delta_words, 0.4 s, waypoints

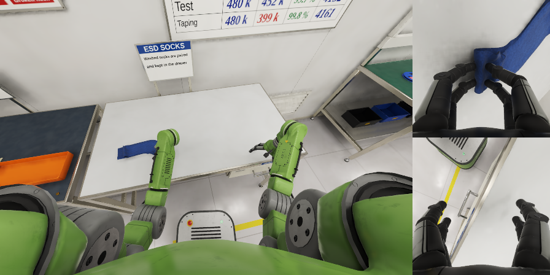R 312 701 323, -17 98 -3, -63 -8 77, 126, tips 18 -71 147, 18 71 147, -18 71 147, -18 -71 147. L -253 725 383, -35 91 23, -76 -42 49, 15, tips 18 14 147, 18 -17 146, -18 -16 146, -18 14 147. Base. Camera 1548, 0 83 55, 100 0 0

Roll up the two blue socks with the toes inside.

R right 0 close 1t500500500i500500500m500501500r500500500 L right 1 down 3 close 15t500492500i500506500m500506500r500492500 B500500500
